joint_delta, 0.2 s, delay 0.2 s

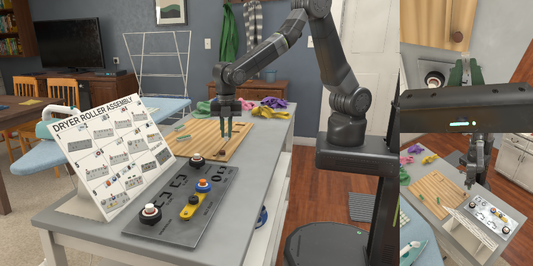R joints -44 40 79 0 62 119, 487 321 113, 0 0 -100, -97 -26 0, 14. Torso joints 430. Base. Camera 183 1329 484, 36 -88 -33, -93 -36 -4

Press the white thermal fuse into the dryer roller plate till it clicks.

R432561409503527699486
